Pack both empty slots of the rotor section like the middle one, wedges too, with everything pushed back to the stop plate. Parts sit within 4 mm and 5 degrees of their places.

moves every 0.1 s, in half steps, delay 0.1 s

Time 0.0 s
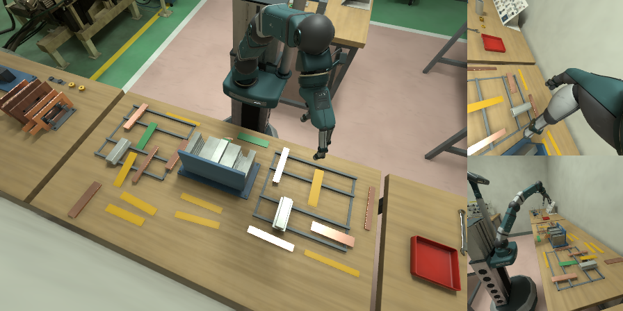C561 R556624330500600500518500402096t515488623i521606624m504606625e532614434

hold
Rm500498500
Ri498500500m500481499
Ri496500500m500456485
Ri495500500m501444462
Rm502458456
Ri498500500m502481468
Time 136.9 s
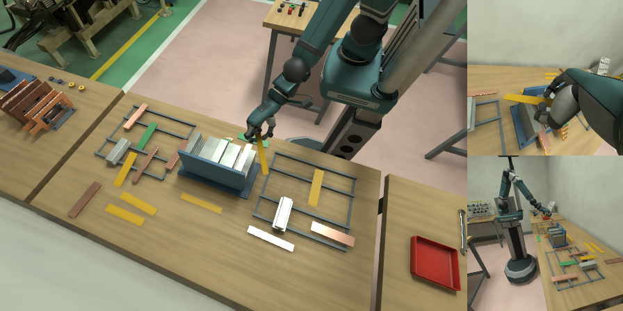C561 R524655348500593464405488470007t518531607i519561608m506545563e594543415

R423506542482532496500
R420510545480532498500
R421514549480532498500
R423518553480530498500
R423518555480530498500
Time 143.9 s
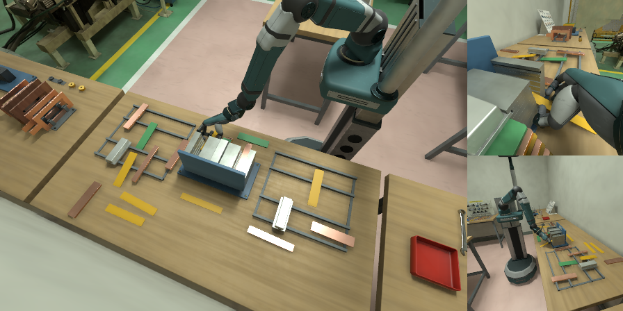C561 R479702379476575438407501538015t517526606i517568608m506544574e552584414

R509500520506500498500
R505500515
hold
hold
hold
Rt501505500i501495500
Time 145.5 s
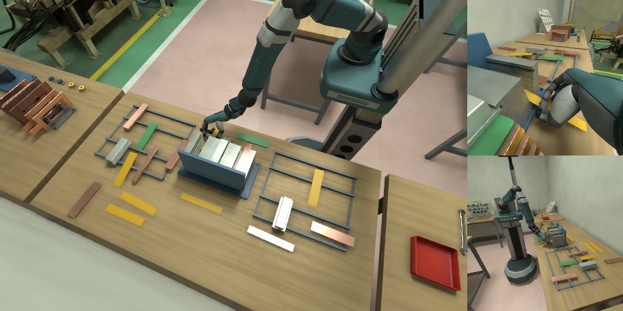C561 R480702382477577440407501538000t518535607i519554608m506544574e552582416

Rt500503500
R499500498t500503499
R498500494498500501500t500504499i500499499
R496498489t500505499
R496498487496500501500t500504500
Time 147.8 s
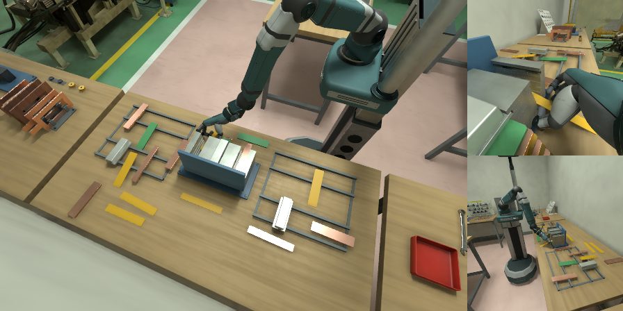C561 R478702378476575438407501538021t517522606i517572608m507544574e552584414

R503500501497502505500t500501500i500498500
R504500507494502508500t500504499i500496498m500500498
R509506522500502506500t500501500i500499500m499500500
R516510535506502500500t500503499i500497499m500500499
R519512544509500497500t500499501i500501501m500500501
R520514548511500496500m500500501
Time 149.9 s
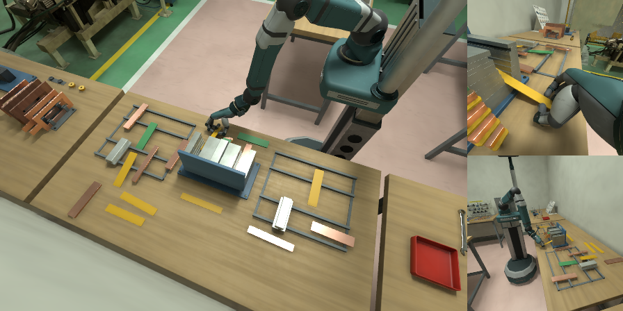C561 R485710394475580446408498539009t517529607i518562608m506544574e550586420

Ri500499500
Rt500501499i500498499
Rt500502498i501496498m500500497
hold
Rt500504498i501495498m500500497
R500498500m500500497
R500496500t500504498i501494497m500500497
R501494502t500504498i501493497m500500497
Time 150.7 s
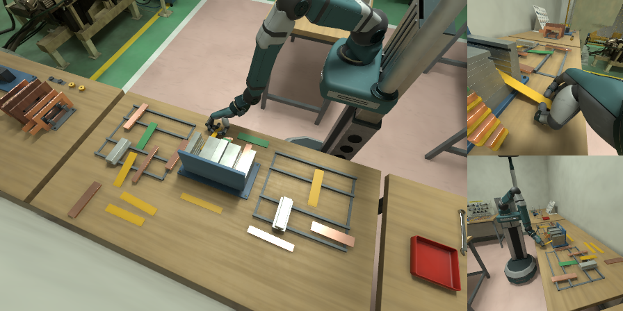C561 R485709394475580446408498539007t518531607i518561609m506544570e550586420

R501492502
R501490502501500497500m500500497
R501490502
R501488502
R501486502m500500497
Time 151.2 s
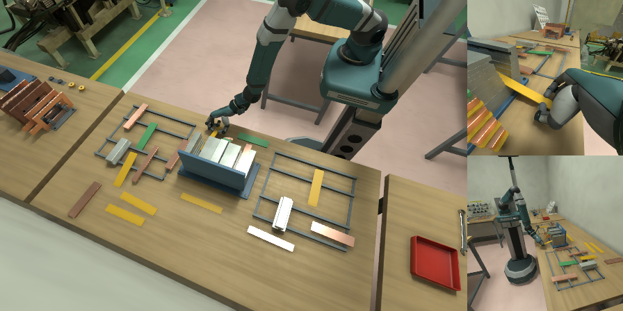C561 R485707394476581446408499539007t518531607i518561609m506544566e551583421

R500486500
R500490500
R500490500499500498500
R500490500
R500490500
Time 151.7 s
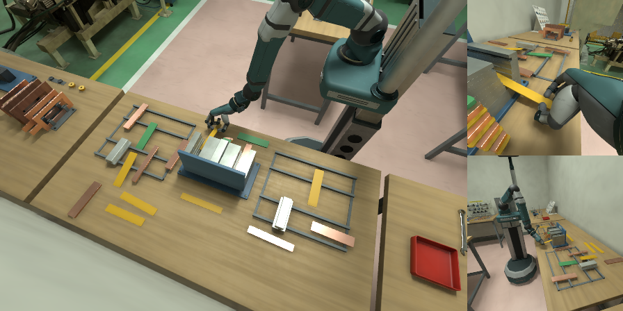C561 R485704394477581446408499539007t518531607i518561609m506544563e552581421

R500490500
R500492500
R500494500
R500494500
hold
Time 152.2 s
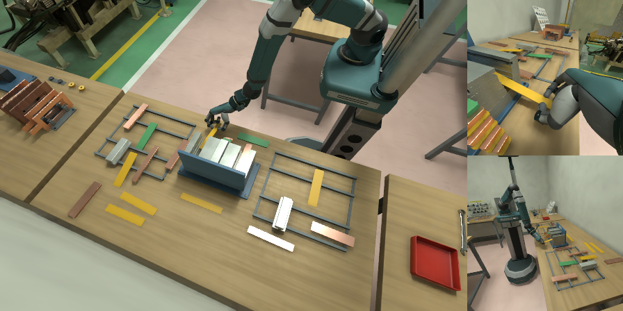C561 R485703394477581446408500539007t518531607i518561609m506544563e553579421

R500496500
R500498500501500497500
hold
R500500500500500500500
hold
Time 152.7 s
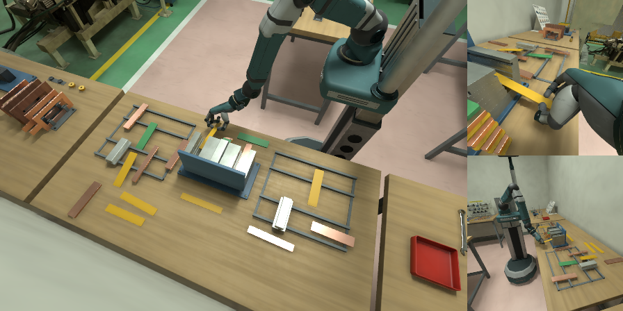C561 R485702394478581446408500539007t518531607i518561609m506544563e553578421

hold
R497500499502498499500
R496500499503498501500t500503498i501494497m500501500
R497500497i501495497
R499502496t500502498m500501501
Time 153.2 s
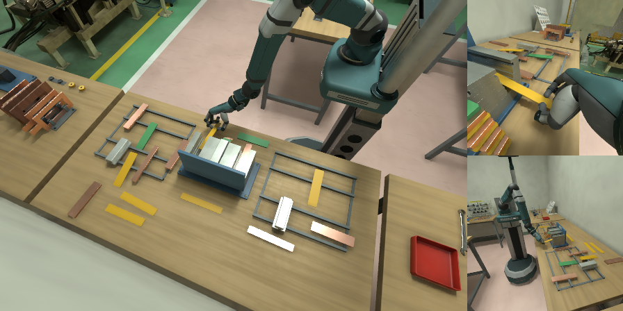C561 R484702394477582447408499538007t518531607i518561609m506544563e553578421

R498502494m500500502
R498500494498500501500i501496498m500499502
R498500494m500499502
R498500494m500500502
R498500494t500501499m500500502
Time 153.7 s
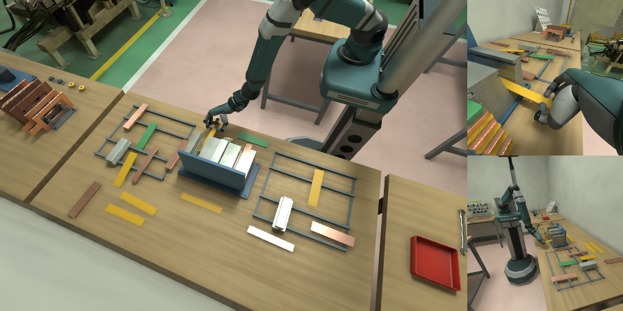C561 R484702393477581446407499538007t518531607i518561608m506544565e553579421

R498500494498500501500
R498500494
R498500494m500500501
R498500494498500501500
R498500494
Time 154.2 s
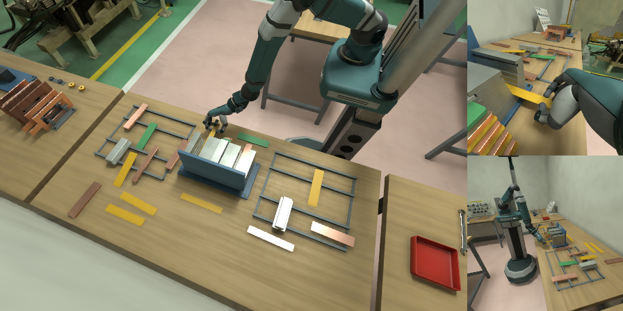C561 R483702391477581445407499538007t518530607i518561608m506544567e553580420

R499500496
R499500496
R499500496498500501500
R499500496
hold
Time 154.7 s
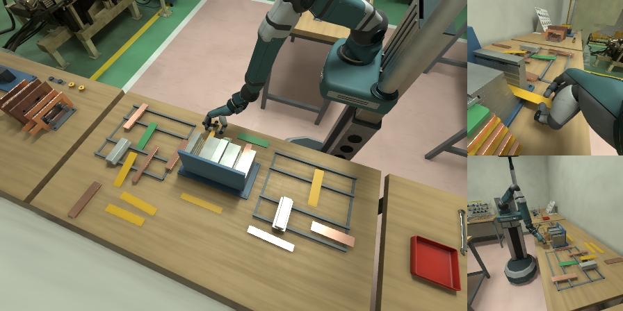C561 R483702390476580444408499538007t518530607i518561608m506544568e552580420

hold
R500498500
hold
hold
hold
R498500494499500498500t500503498i500495498
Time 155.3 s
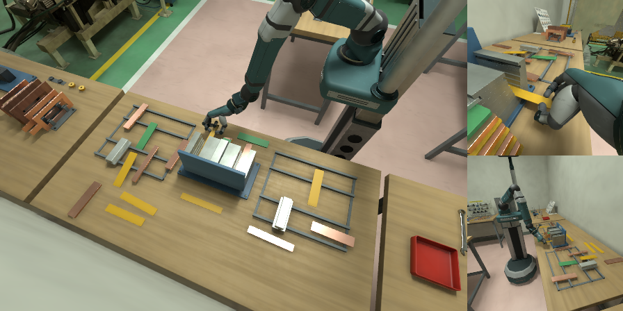C561 R483702390476580444408499538007t518530607i518561608m506544568e552580419

R496500487m500500499
R491500480497498499500i501495498m500500498
R490500476496500501500t500502498i501496498
R489500474494500502500m501500500
R489498472494500502500m500500501
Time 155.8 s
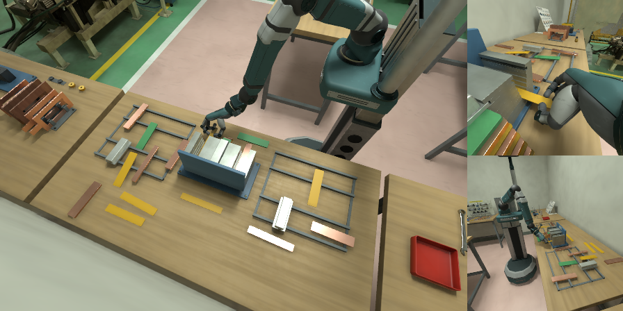C561 R481702385477579442407501538007t518531607i518561608m506544566e552581418

R489498474494500502500
R492500477494500502500m500500501
R492500482495500504500
R493500485
R496500489496500501500
